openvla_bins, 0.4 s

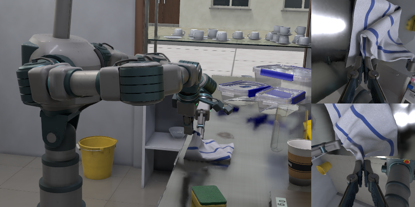R 104 80 1432, 6 77 64, -32 62 -71, 2. L 151 115 1560, -14 84 -52, -10 -54 -84, 2. Base. Camera 501, 3 -97 -24

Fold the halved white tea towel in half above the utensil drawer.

131 124 128 127 128 130 0 128 130 129 128 128 128 3 128 128 128
